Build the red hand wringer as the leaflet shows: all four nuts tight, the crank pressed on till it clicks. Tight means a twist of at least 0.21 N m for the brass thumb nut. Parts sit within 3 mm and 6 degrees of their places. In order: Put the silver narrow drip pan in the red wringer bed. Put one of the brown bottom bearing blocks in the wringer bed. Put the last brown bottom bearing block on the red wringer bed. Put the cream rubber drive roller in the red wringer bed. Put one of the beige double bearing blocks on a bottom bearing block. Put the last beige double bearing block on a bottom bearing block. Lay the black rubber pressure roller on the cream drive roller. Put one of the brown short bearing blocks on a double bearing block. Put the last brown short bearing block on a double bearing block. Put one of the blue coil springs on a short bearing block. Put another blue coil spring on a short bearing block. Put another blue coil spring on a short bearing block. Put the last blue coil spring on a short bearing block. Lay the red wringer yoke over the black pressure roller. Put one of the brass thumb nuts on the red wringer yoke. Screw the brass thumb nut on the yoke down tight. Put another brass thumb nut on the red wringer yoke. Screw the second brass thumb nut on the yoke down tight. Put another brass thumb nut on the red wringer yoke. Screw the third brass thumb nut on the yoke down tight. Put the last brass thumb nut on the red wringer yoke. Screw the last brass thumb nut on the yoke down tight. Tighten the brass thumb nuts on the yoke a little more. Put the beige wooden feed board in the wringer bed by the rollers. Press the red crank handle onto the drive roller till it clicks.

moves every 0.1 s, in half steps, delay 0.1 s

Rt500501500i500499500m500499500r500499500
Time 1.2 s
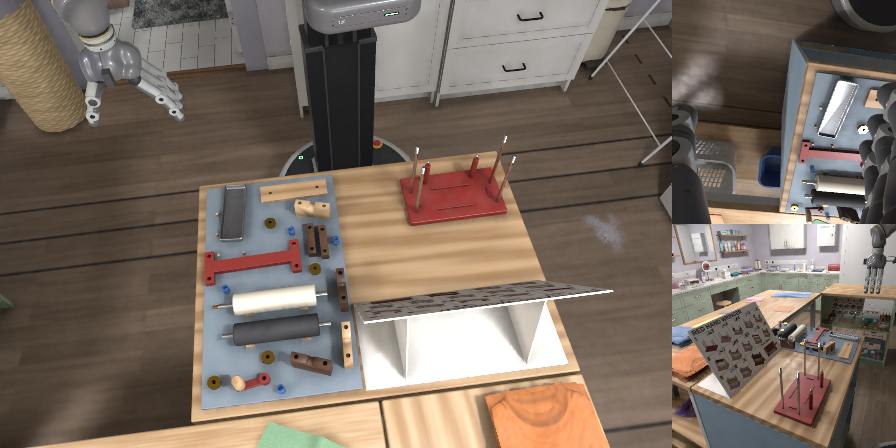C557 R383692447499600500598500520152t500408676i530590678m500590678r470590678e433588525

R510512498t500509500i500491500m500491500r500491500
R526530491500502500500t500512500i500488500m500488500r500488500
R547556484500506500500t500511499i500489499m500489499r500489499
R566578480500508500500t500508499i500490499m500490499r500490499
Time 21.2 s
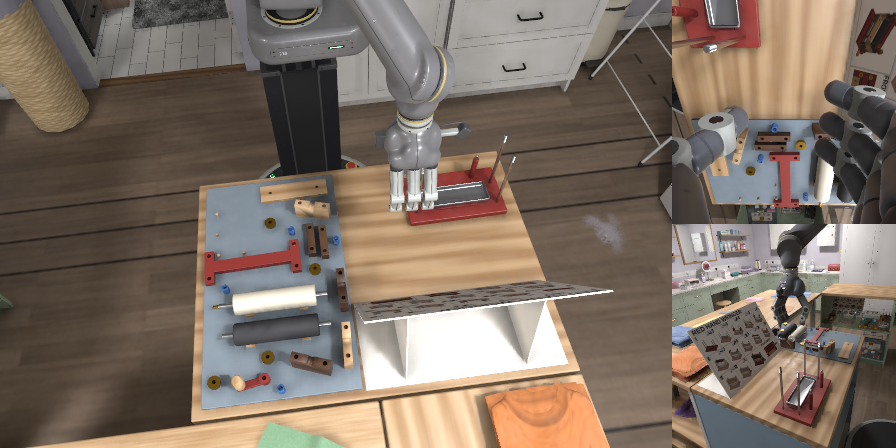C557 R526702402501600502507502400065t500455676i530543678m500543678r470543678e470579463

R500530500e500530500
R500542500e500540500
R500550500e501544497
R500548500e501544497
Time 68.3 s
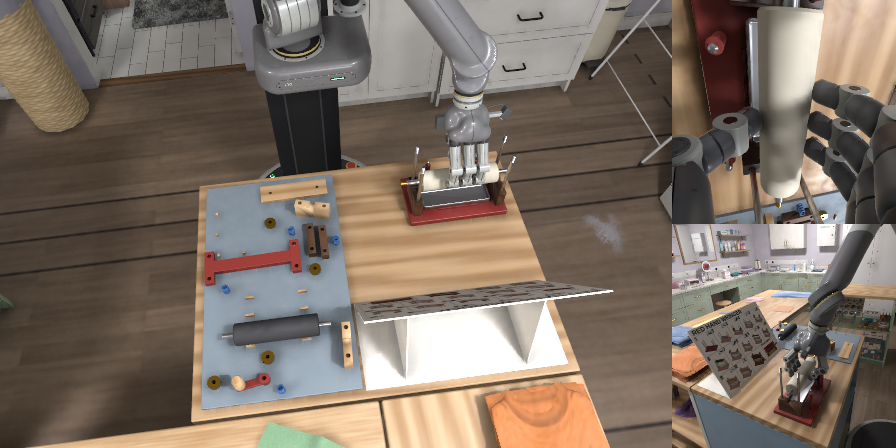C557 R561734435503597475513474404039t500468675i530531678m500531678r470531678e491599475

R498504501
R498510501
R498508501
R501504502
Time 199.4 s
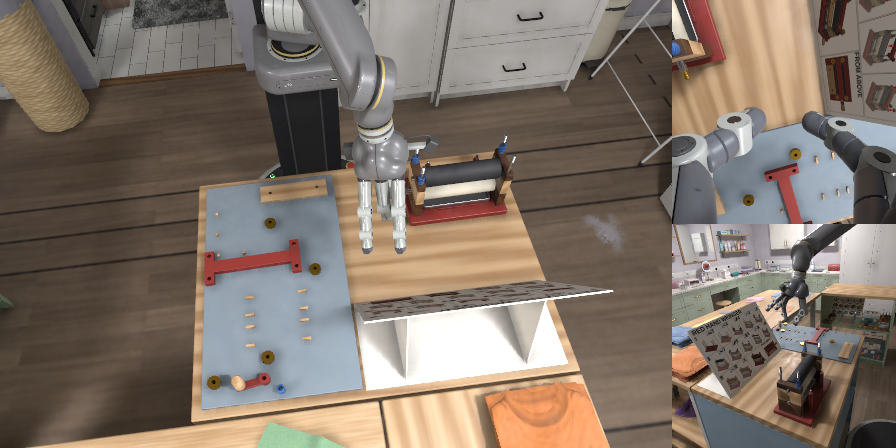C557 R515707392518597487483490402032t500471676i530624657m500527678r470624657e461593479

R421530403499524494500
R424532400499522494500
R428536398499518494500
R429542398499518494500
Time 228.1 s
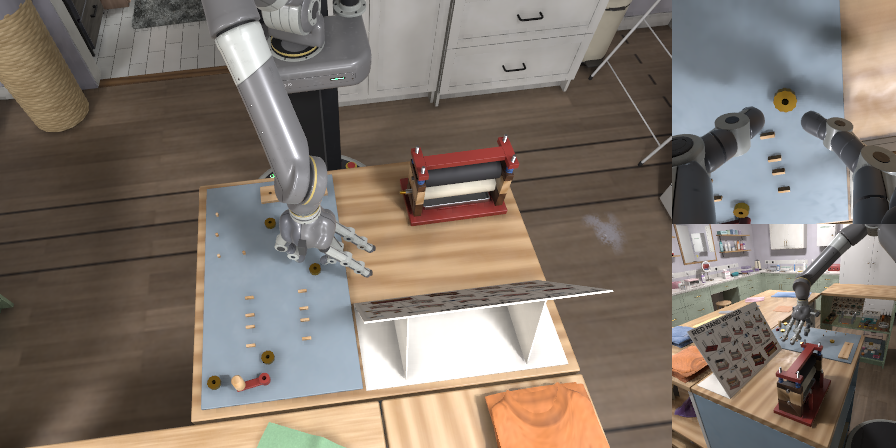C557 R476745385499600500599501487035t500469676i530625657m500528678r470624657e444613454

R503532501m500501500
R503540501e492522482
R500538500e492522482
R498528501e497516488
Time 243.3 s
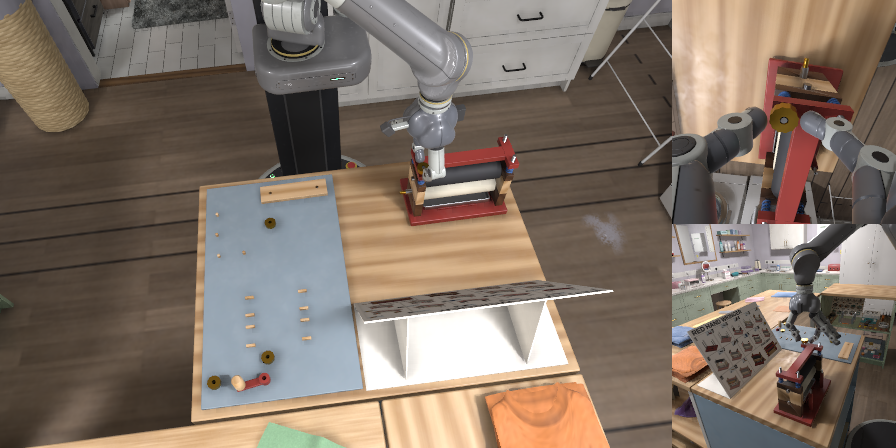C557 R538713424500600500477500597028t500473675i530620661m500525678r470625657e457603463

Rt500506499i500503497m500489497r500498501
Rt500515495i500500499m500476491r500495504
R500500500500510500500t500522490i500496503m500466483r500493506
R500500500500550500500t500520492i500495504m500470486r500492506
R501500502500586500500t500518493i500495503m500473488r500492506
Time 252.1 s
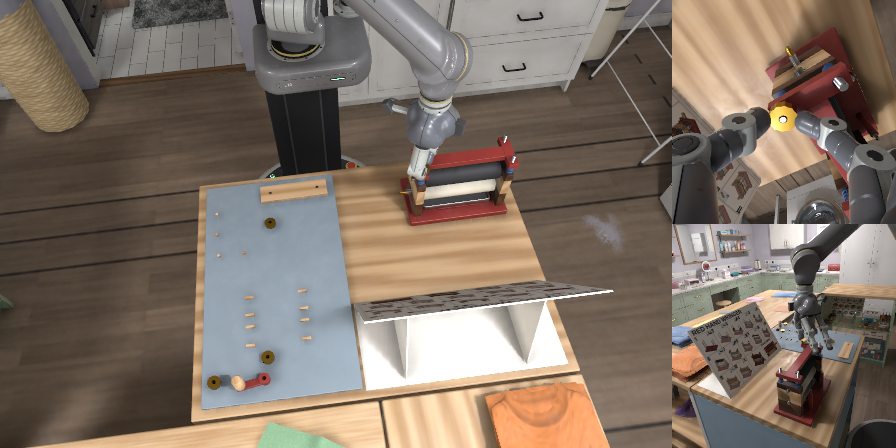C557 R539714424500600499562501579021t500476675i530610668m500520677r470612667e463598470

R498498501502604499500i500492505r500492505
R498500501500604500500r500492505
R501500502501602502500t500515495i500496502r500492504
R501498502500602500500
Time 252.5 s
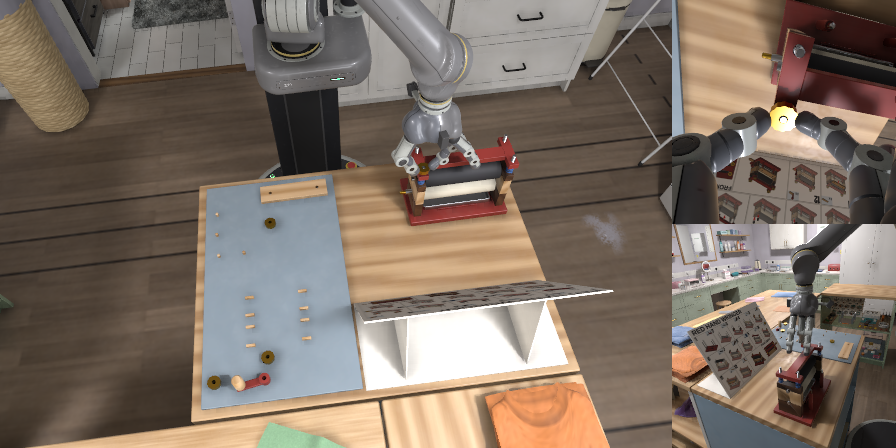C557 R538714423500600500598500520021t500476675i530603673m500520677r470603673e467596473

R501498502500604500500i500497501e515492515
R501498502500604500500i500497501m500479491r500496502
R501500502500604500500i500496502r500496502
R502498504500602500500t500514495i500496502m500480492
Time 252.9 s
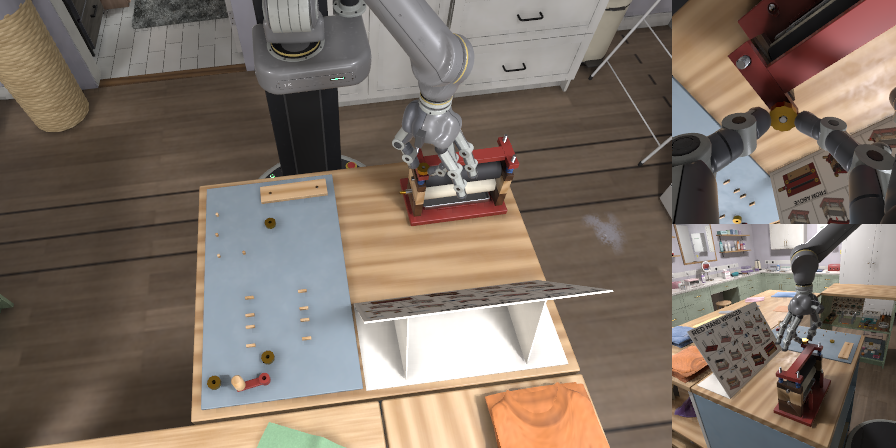C557 R538714423499600501582501443021t500476675i530599675m500520677r470597675e471595477

R503498503499602498500
R503498501499602498500
R503498501500604500500
R503500501500604500500
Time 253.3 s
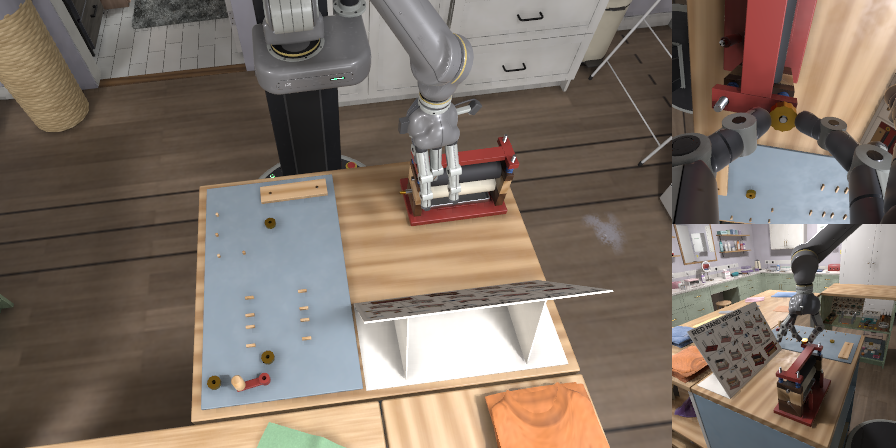C557 R537714423500600501517501402021t500476675i530596676m500520677r470595676e475593480

R501498502499602498500
R501498502499600498500
R503500501500600500500i500499500m500481492
R503500501500600500500t500513495e507500506
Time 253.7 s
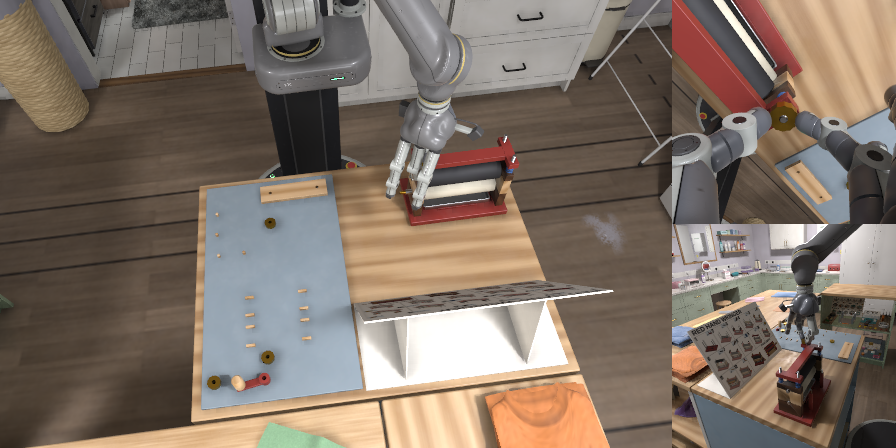C557 R537714424501600501442501418021t500476675i530596676m500520677r470595676e478592483

R500500500500598500500
R500500500500598500500m500480492
R500498500500598500500
R500498500500598500500t500513495m500479491
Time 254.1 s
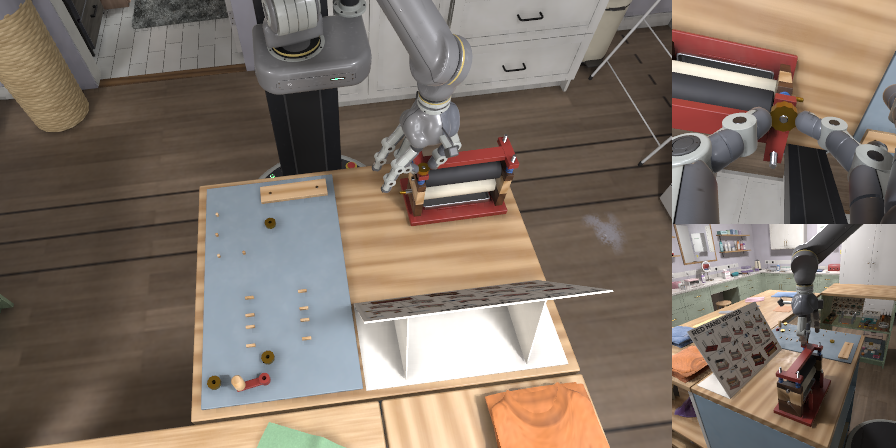C557 R537714424501600501402501481021t500477675i530595676m500521677r470595676e480592485

R500500500500598500500t500515495m500478491
R500500500499588503500
R499500498499552503500
R499500498500516500500
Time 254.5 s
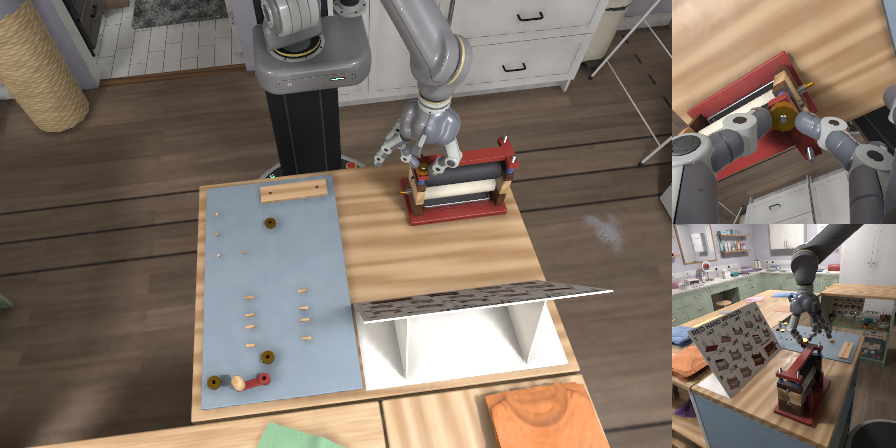C557 R538714425500600500412500548021t500477675i530595676m500521677r470595676e483592487

hold
Rt500513495m500479492
Rt500509497m500485495
Rt500503499m500496499
Rt500499500m500501500
Rt500498500m500502500
Rt500497500m500503500
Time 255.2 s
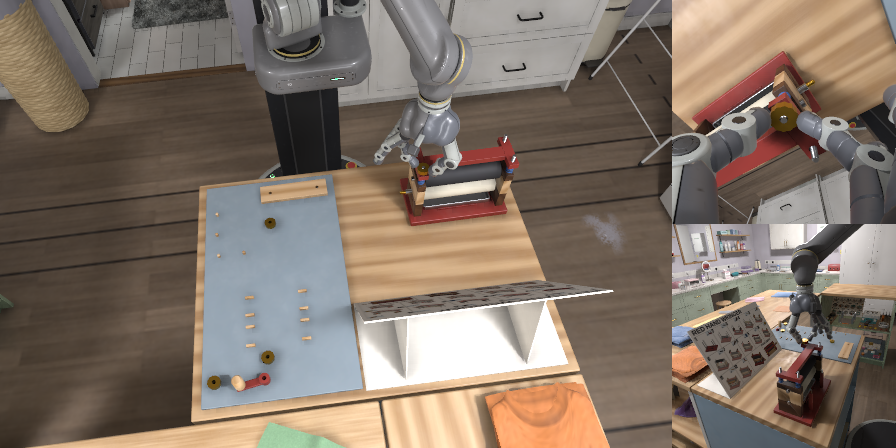C557 R537714424501600500413501550024t500475675i530595676m500523678r470595676e483592487

Rt500497500
R501500502t500497500
Ri500510495m500502500r500510495
Rt500498500i500517491m500502500r500517491
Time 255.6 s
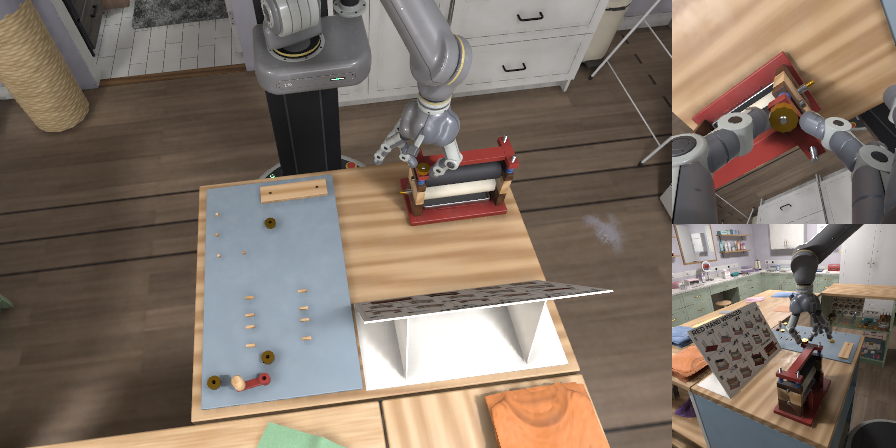C557 R537714424501600500413501550029t500472675i530595676m500525678r470595676e483592487

Ri500517490m500502500r500519489
R500500500500490500500i500516489r500515489
R500500500500454500500i500514490r500511491
R497500499500418500500i500511492r500510492
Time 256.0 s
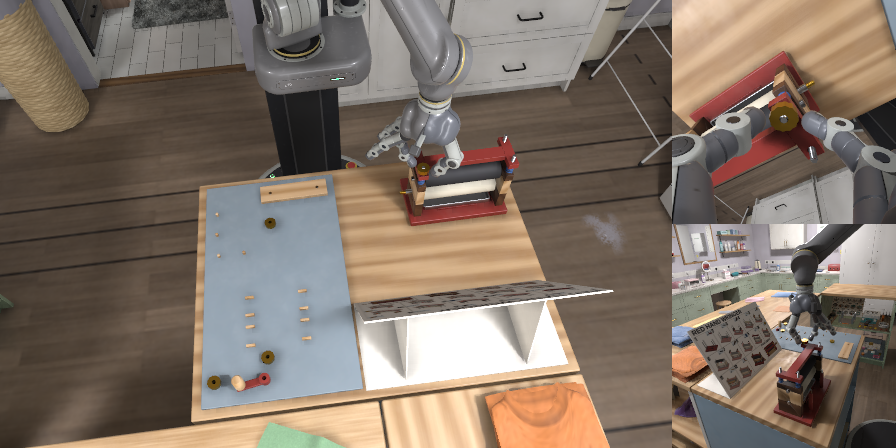C557 R538714425501600500410501543033t500471676i530616664m500527678r470616664e483592487

R499500498500404500500i500506495
R499500498500402500500
R500500500500402500500r500501499
R500498500500402500500e484502487
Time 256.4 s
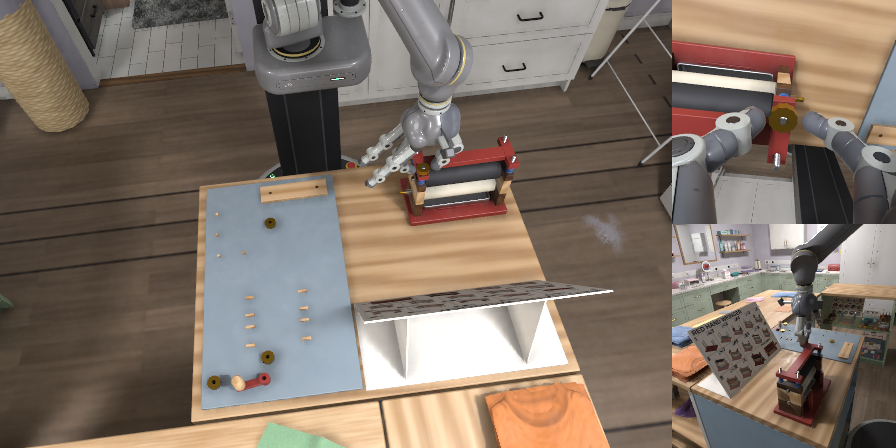C557 R537714424500600500404500470033t500471676i530624658m500527678r470624657e481592486

R500498500500402500500
R500500500502400499500
R500502500502398499500r500502498
R500500500500398500500
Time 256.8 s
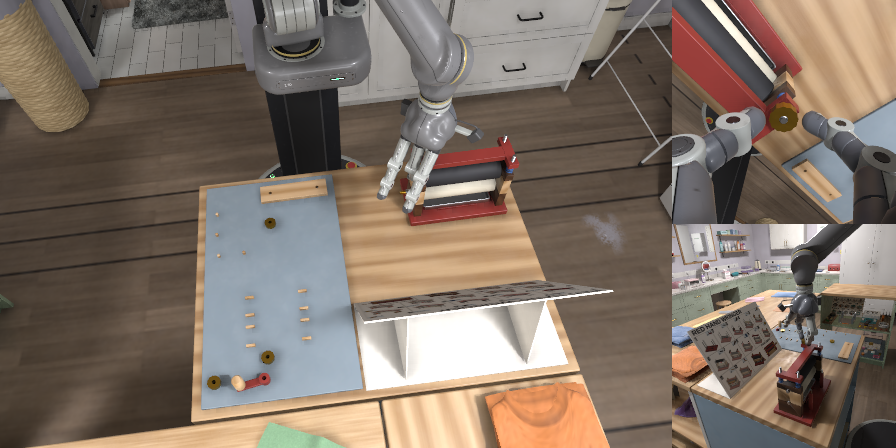C557 R537714424500600501453501412033t500471676i530624657m500527678r470623659e478593483

R500500500500398500500
R500500500500398500500
R500500500500398500500r500503497
R501498502502398499500e479504483
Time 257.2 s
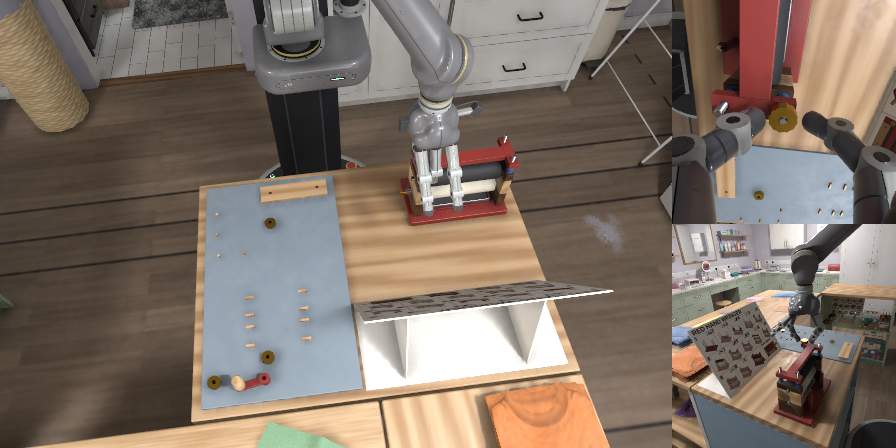C557 R537714423500600500531500405033t500471676i530624657m500527678r470623659e476593481

R500498500502398499500
R499500498500398500500
R500502500500398500500
R502500504500398500500
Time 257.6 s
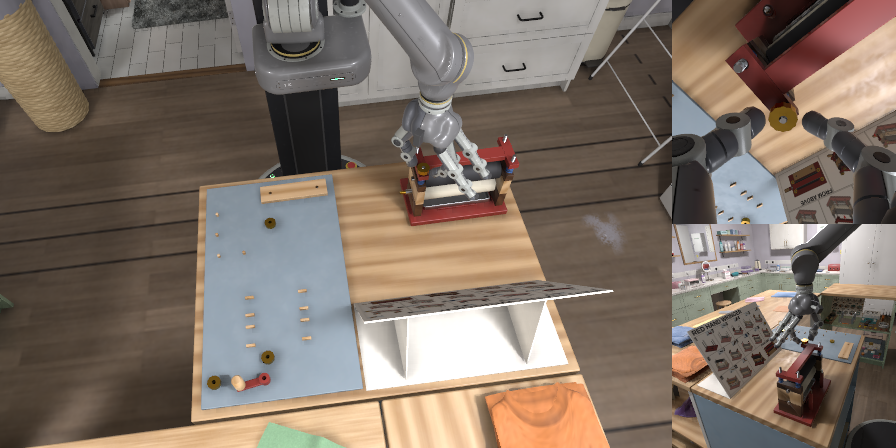C557 R538713423500600501590501456033t500471676i530624657m500527678r470622659e472594477

R501500502500398500500
R498500501500398500500e476510480
R498500501500398500500
R500500500500398500500
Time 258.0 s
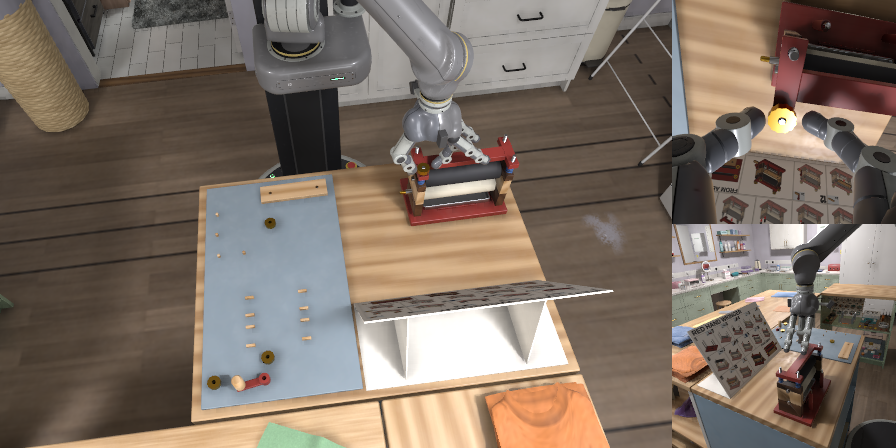C557 R538714424499600500594500534033t500471676i530624657m500527678r470622659e467596474

R500500500500398500500
R500500500500398500500
R500500500500398500500
R500500500500398500500e475520472
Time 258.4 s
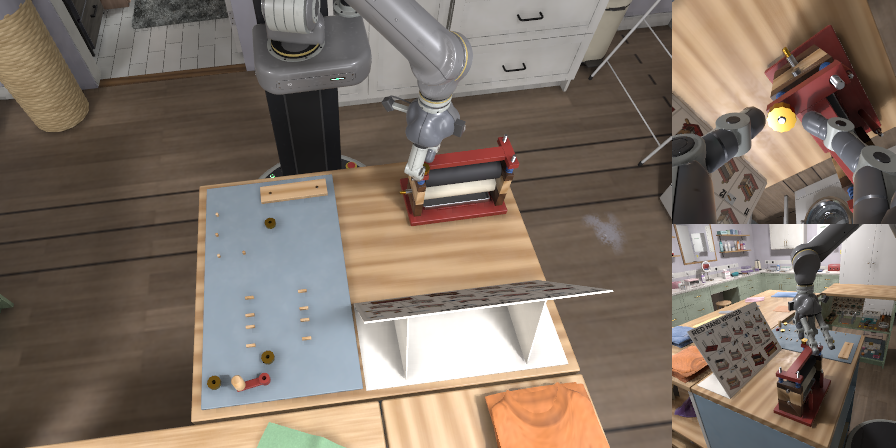C557 R538713424500600500541500591033t500471676i530624657m500527678r470622659e462599469

R500500500500398500500
R499500498500422500500
R500500500500466500500
R501500502500494500500
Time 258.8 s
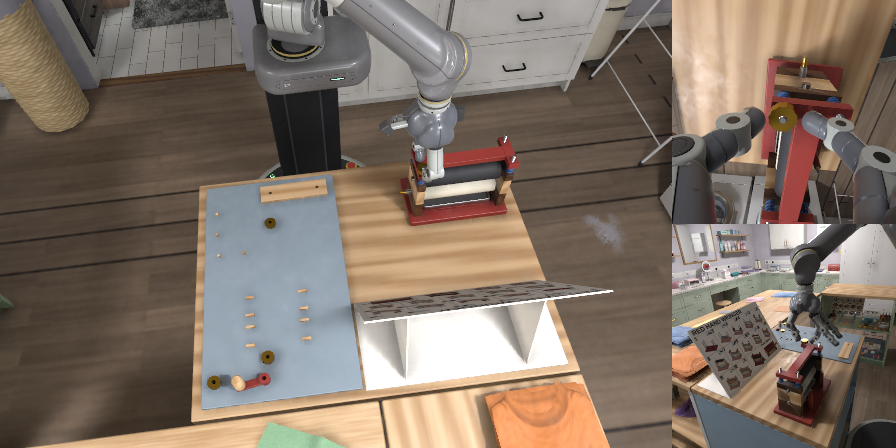C557 R538713424500600500478500597033t500471676i530624657m500527678r470622659e457603464

R500500500500500500500
hold
hold
Rt500504500m500495500r500502498
hold
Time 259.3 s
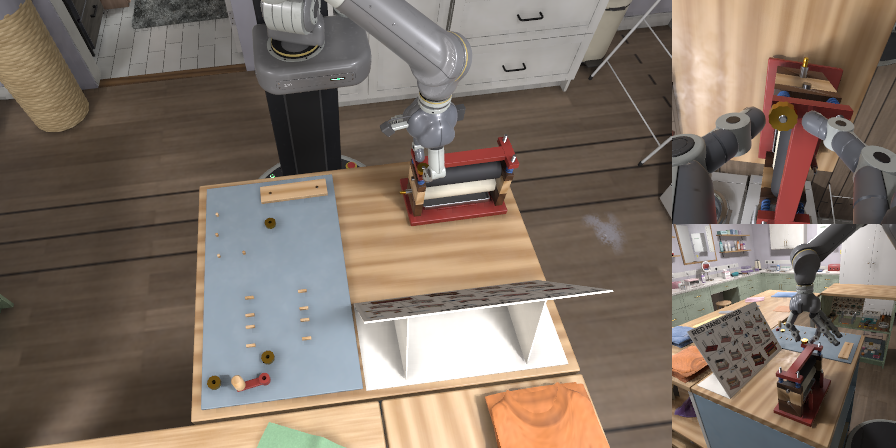C557 R538713424500600500477500597033t500471676i530624657m500527678r470622659e457603464

Rt500504500m500495500
Rt500501500m500499500
Rt500505498i500498502m500491497r500502498
Rt500514496i500494505m500479492r500499501
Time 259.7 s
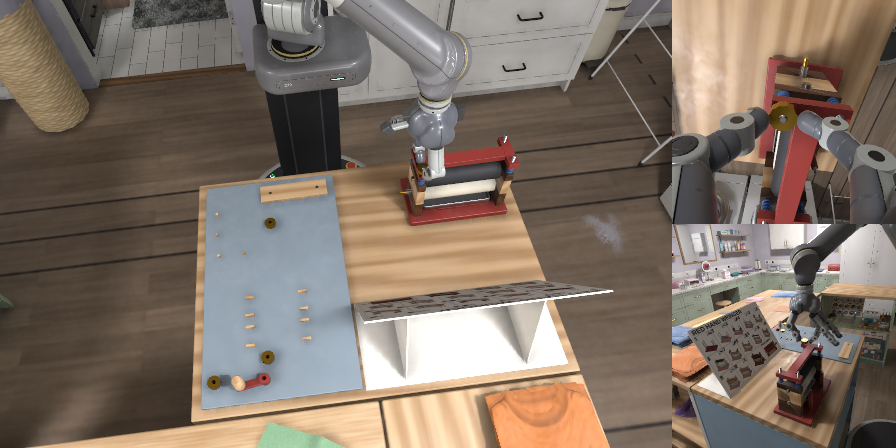C557 R538713425500600500477500597025t500474676i530624657m500522678r470621660e457603464

Rt500521492i500493506m500468485r500495504
R500500500i500492506m500470486r500493506
R500502500500524500500i500492506m500472487r500492506
R499502498500566500500t500516494i500492506m500475489r500493505
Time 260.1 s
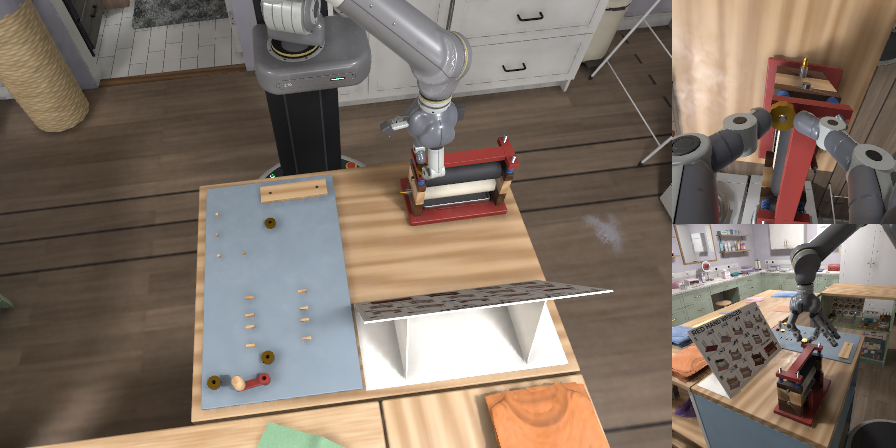C557 R538713425500600500480500598019t500477675i530616664m500519677r470616665e457603464

R499502498500594500500t500514495i500492505m500478491r500495503
R498502496501604502500t500513496i500492505m500479492r500499501
R499502498501604502500t500512496i500492505m500481493
R499502498500604500500i500492505r500503498
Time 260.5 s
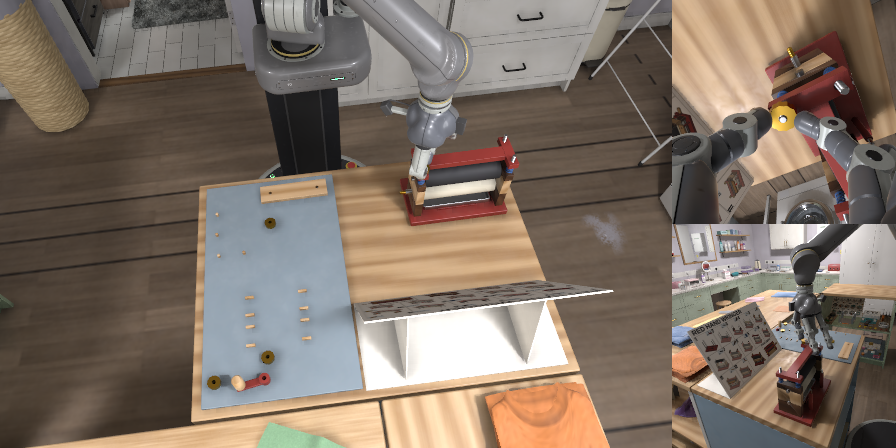C557 R539713424499600500548500587020t500477675i530606670m500520677r470605672e462599468

R497502499500604500500t500510497i500493504m500483494e517488519
R497502499500604500500i500496502
R499502498500602500500t500509497m500484494
R499502498500602500500i500498501m500485494
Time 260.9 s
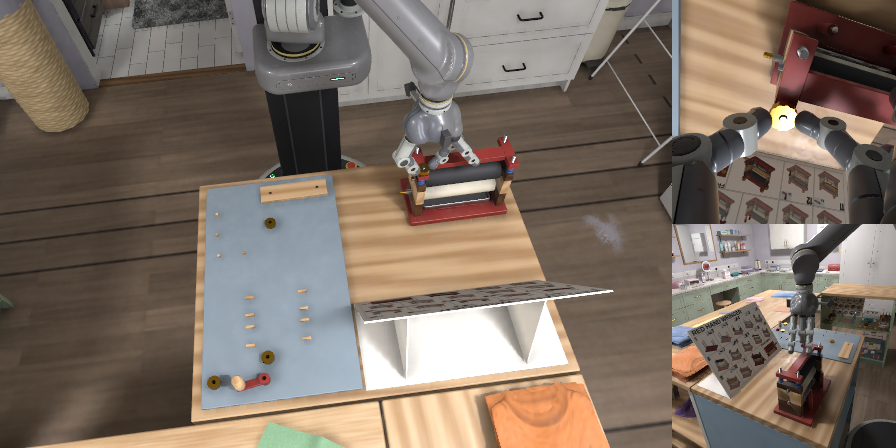C557 R538713423499600500597500526020t500477675i530599675m500520678r470605672e467597473

R499502498500602500500t500508497m500486495
R499502498500602500500
R500502500500602500500i500499500
R500502500500602500500
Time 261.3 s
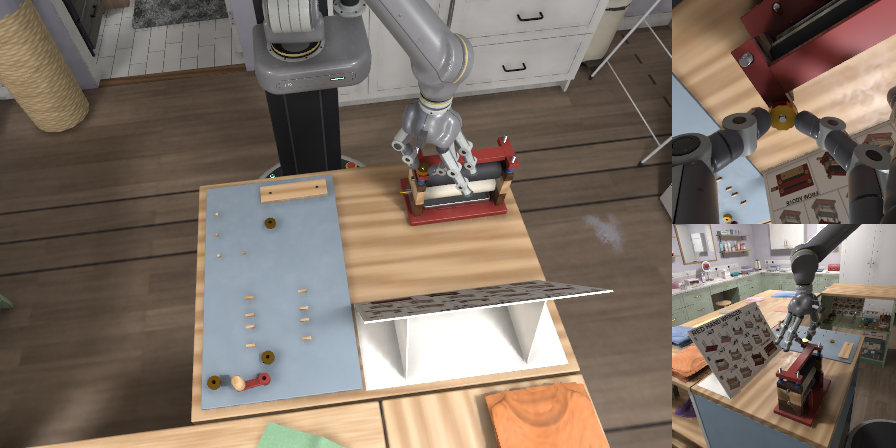C557 R538713423499600501586501449020t500476675i530598676m500520677r470605672e471595477

R500502500500602500500t500510497i500499500m500485495
R500502500500602500500i500498501e510496509
R500502500500602500500
R500502500500604500500
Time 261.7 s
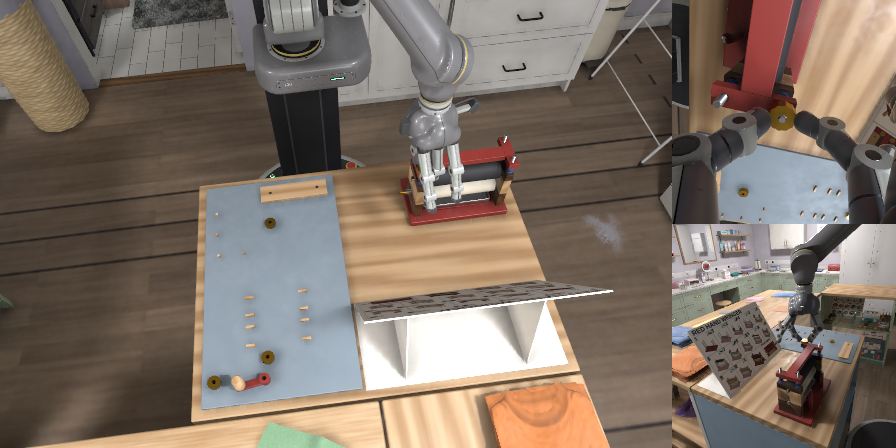C557 R537713423500600501523501403020t500476675i530596676m500519677r470605672e475593480

R501502502500602500500t500509497m500487495
R501504502500602500500m500488495
R500504500500602500500m500488496
R502504499498602501500t500508498
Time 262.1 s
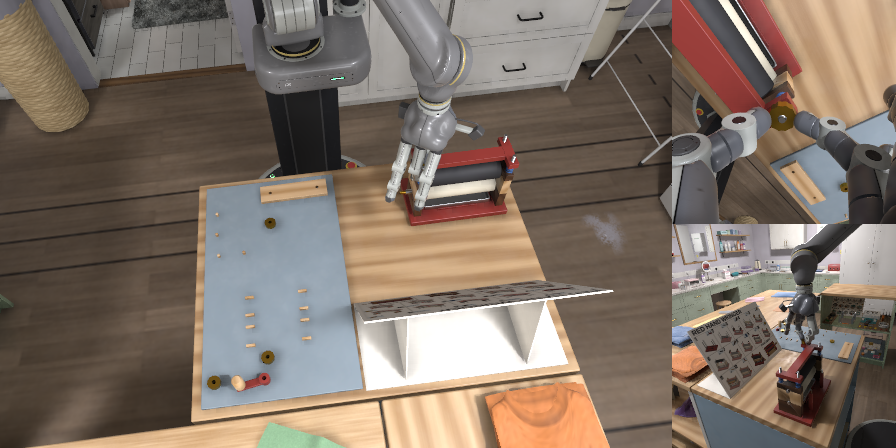C557 R537714423501600501446501416020t500476675i530595676m500519677r470605672e478593482

R502504499498600501500t500509497m500487495
R502504499500598500500
R502504499500598500500
R501502497500598500500
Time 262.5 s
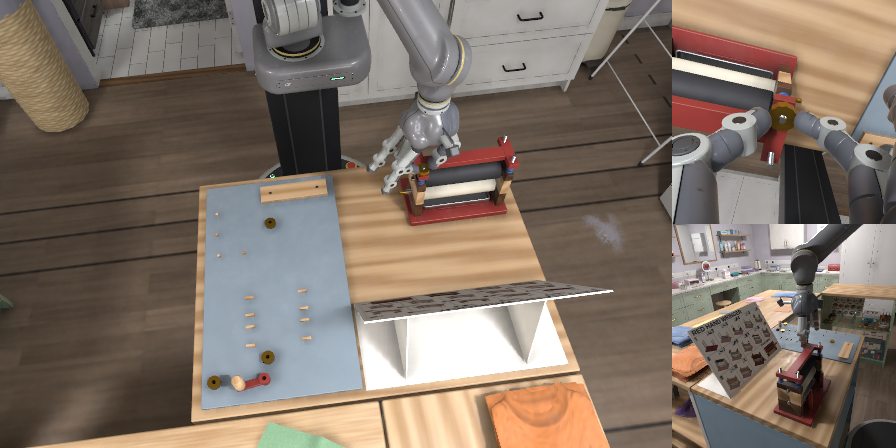C557 R537714424501600501402501478020t500476675i530595677m500520677r470605672e481592485

R501502497498596501500t500510497m500485495e506500504
R501502497498592501500t500511497m500484494
R499502498500560500500m500483494
R499504498500522500500t500509497m500484494
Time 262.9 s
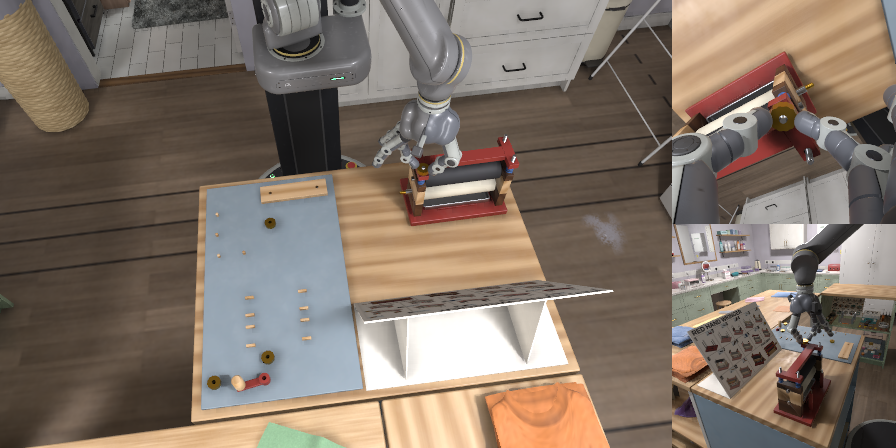C557 R537714424501600500411501547020t500477675i530595677m500520677r470605672e483592487

Rm500485495
Rt500508497m500486495
Rt500506498m500489496r500502499
Rt500502500m500496499r500501499
Rt500499500m500501500r500499500
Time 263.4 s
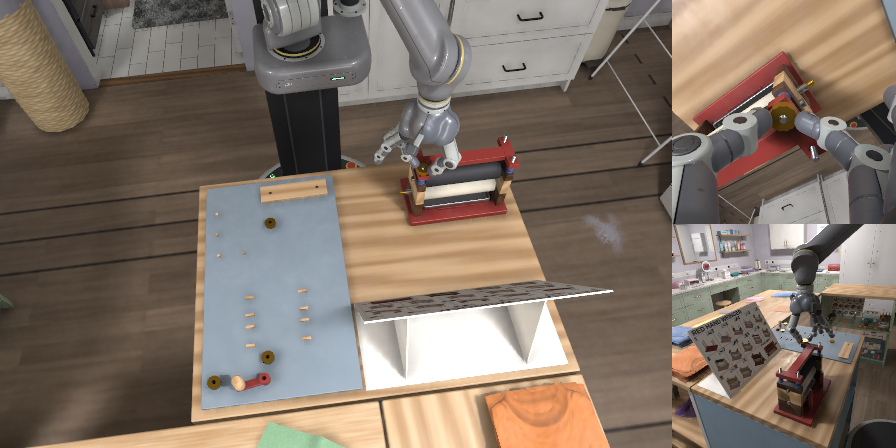C557 R537714424501600500414501551020t500477675i530595677m500520678r470606672e483592487

Rt500498500m500502500r500499500
Rt500497500m500502500r500498502
Rt500496500m500503500r500497502
R500500500t500496500m500503500
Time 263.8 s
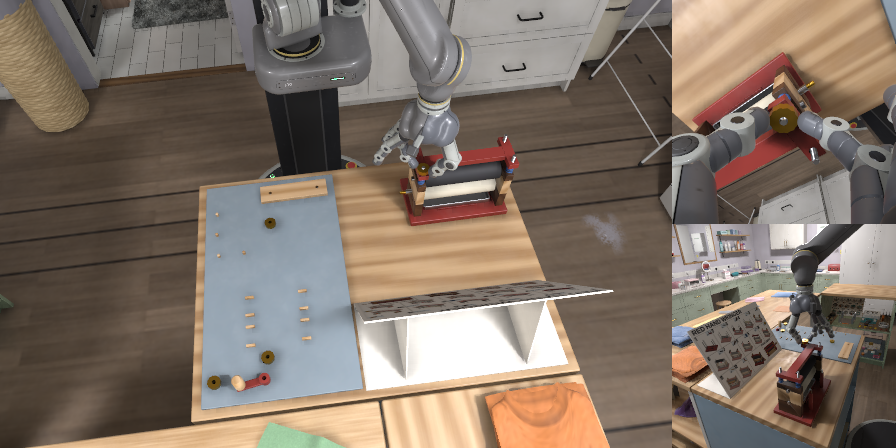C557 R537714424501600500414501550026t500474675i530595677m500523678r470604672e483592487

Ri500502499m500503500r500501500
Ri500515491r500513491
Ri500517491m500502500r500513491
R500500500500494500500i500516490r500511492
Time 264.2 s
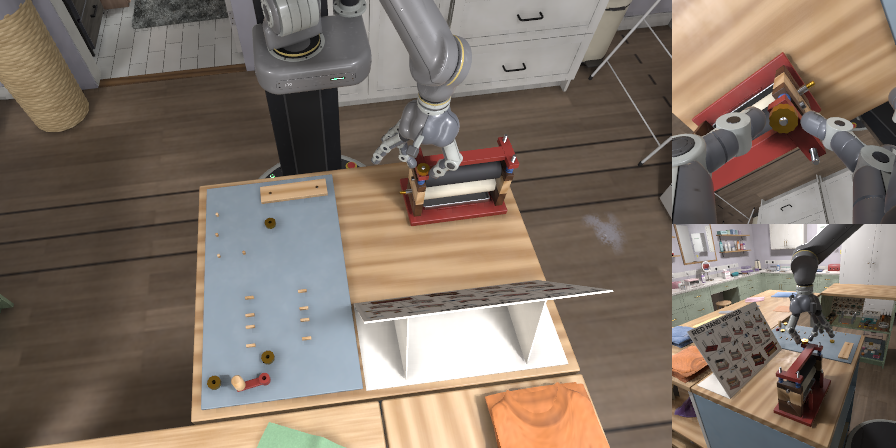C557 R537714424501600500414501550032t500471676i530603672m500526678r470609669e483592487

R500500500500460500500i500516489r500512491
R500500500500422500500i500512491r500509492
R500500500500406500500i500509493r500507494
R500500500500404500500
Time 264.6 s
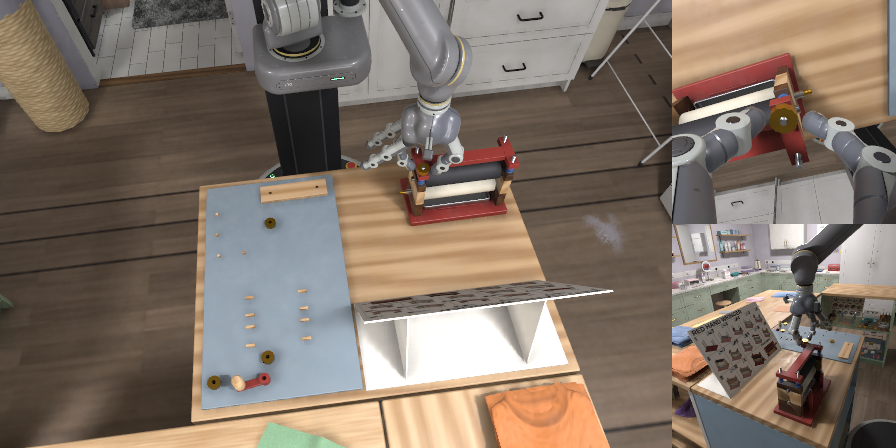C557 R537714424501600500401501512033t500471676i530622660m500527678r470622659e482592486

R500500500500402500500i500502498
R502500499500402500500
R499500498500402500500i500502498
R499500498500400500500i500503497
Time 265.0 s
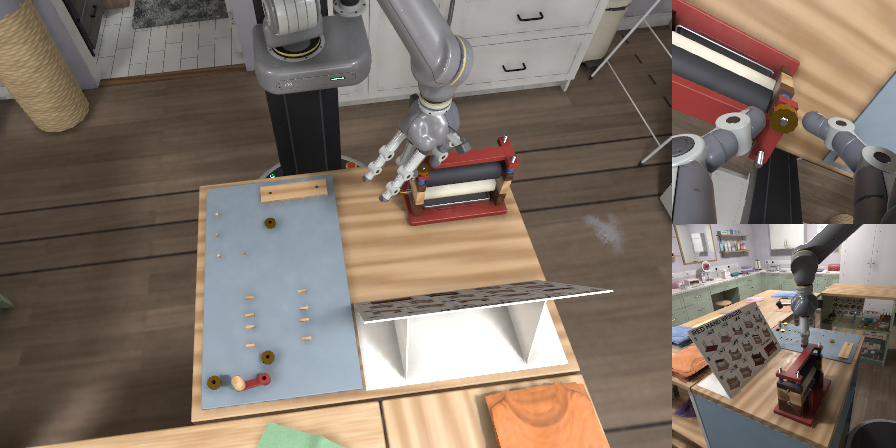C557 R537714423500600500420500440033t500471676i530622659m500527678r470625657e480592484

R500500500502398499500e482504484
R500500500502398499500
R499500498500398500500
R500498500500398500500
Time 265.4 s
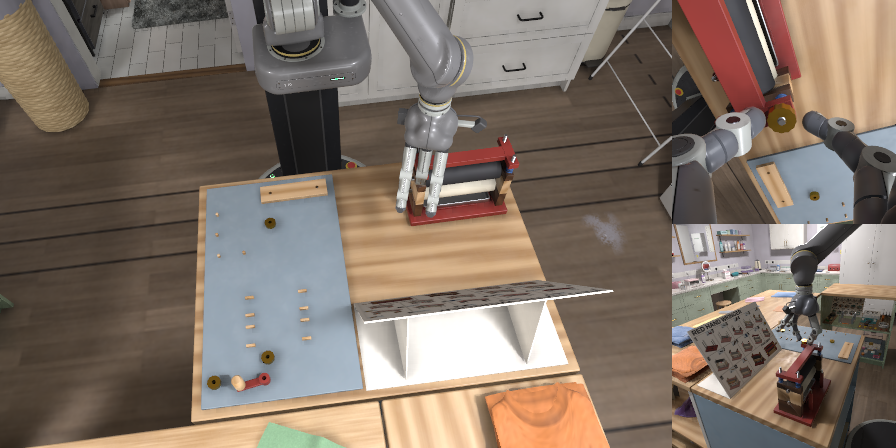C557 R537714423500600501487501401033t500471676i530622659m500527678r470625657e477593481

R500498500500398500500i500504496
R500500500500398500500
R500502500500398500500
R501500502500398500500e479508481
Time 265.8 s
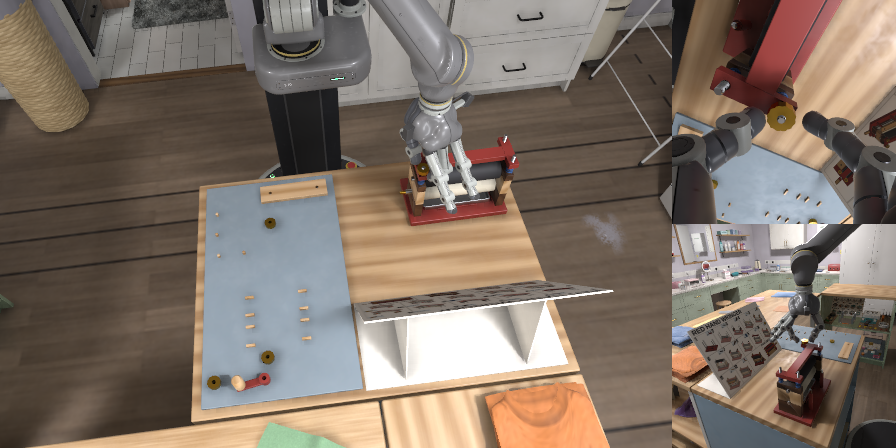C557 R538714423500600501570501428033t500471676i530622659m500527678r470625657e473594478

R500498500500398500500
R500500500500398500500
R501500502500398500500
R501500502500398500500
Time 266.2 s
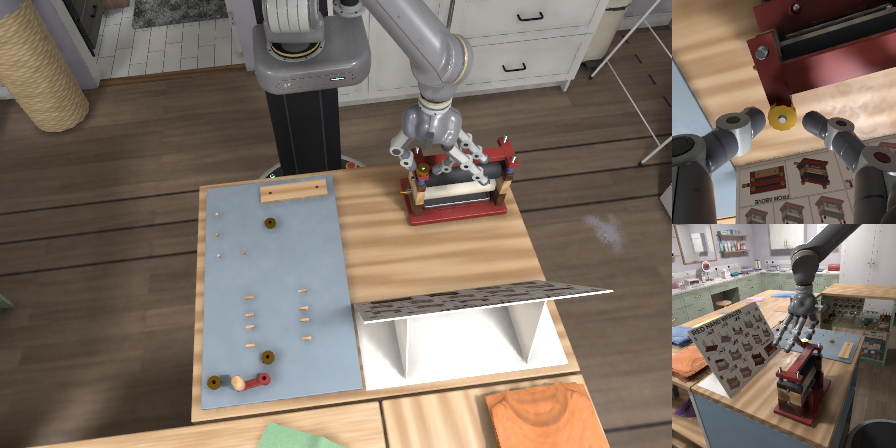C557 R538714423500600500600500490033t500471676i530622659m500527678r470625657e470595475

R499500503500398500500
R498500501500398500500
R500502500500398500500
R500502500500398500500e475518472
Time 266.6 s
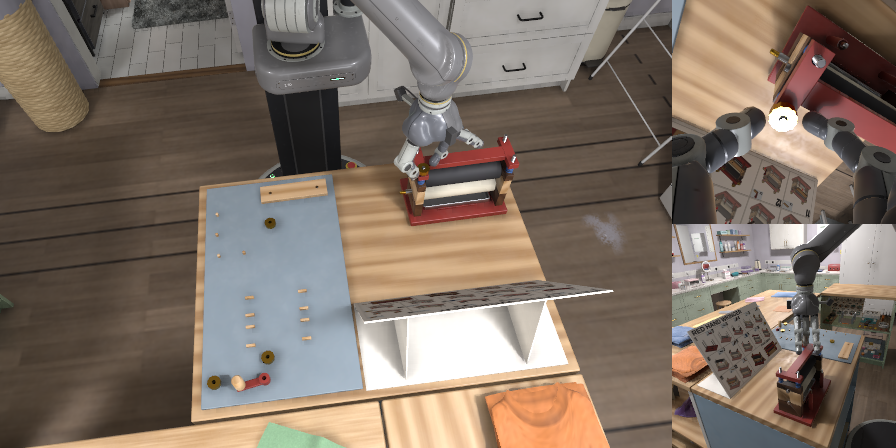C557 R538714424500600500576500565033t500471676i530622659m500527678r470625657e465597472

R498500501500398500500
R497500499500400500500
R498500501500398500500
R500500500500414500500
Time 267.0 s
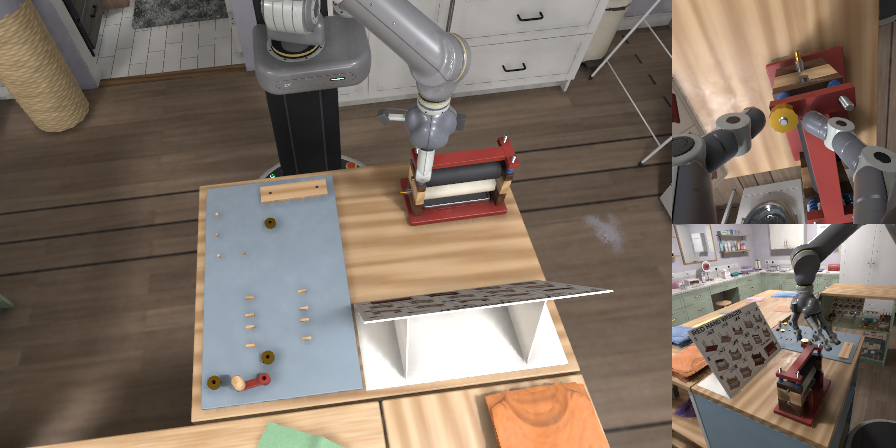C557 R538714424500600500507500600033t500471676i530622659m500527678r470625657e460601466

R500500500500456500500
hold
hold
hold
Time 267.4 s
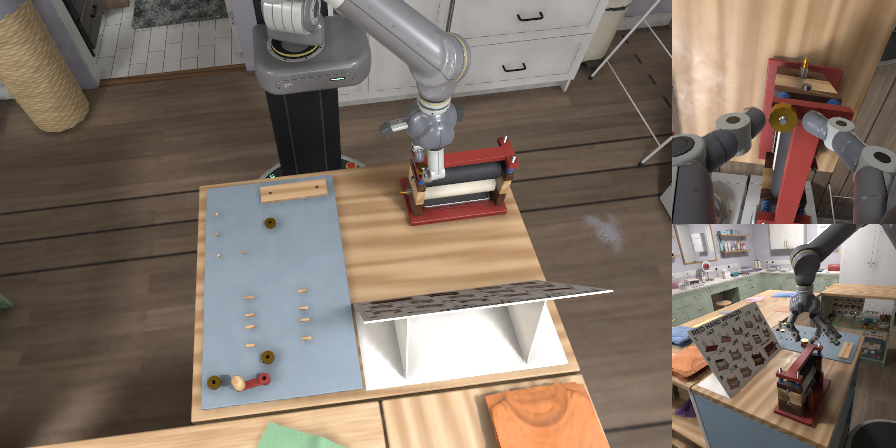C557 R538714424500600500477500597033t500471676i530622659m500527678r470624657e457603464

R499500498500500500500t500504500i500503498m500495500
hold
Rt500504500m500495500
Rt500501500m500499500
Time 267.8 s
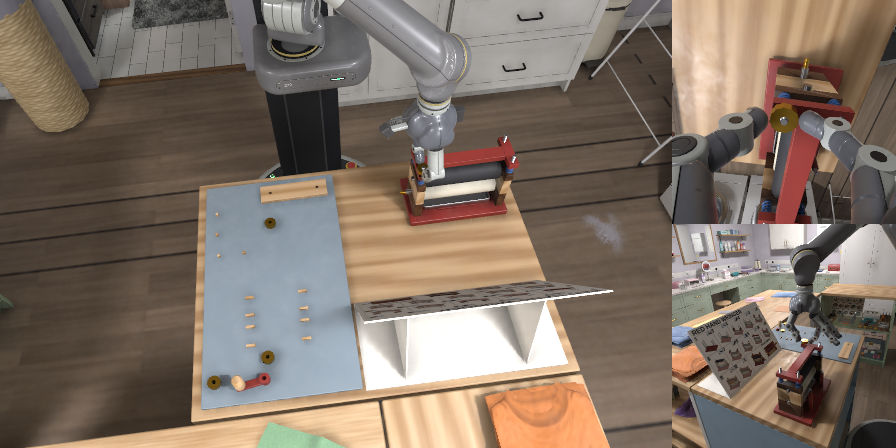C557 R538714424500600500477500597027t500474675i530624658m500524678r470625657e457603464

Rt500504499i500499501m500492497r500498501
Rt500513495i500493506m500478491r500494505
Rt500521491m500467484r500493506
R500500500t500522491i500492506m500466484r500492506
R500500500500516500500i500492506r500492506
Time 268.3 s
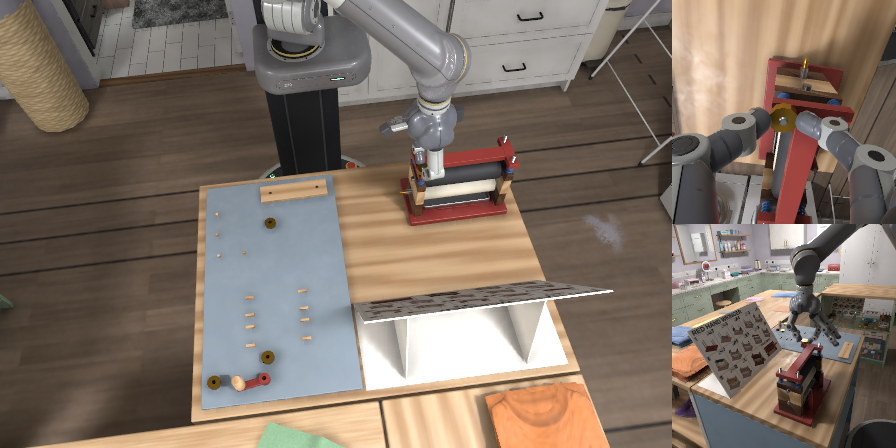C557 R538714424500600500477500597021t500476675i530619661m500521677r470620661e457603464

R500500500500558500500i500492506r500492506
R503500501500592500500t500520492i500492505m500468485r500492505
R502500499500602500500i500492505r500492505e521486519
R500500500500602500500i500492505m500469486r500492505
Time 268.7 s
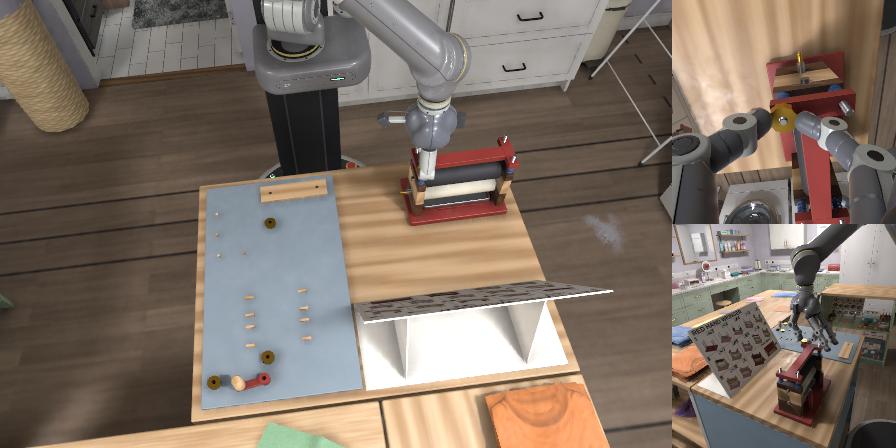C557 R538714424500600500517500599020t500477674i530610668m500520677r470610668e460600467

R502500499500602500500t500519492i500492505m500470486r500492505
R502500499500602500500t500518493i500492504m500470487r500492504
R502502499502604499500m500471487
R502502499502602499500i500496502m500472488r500496502
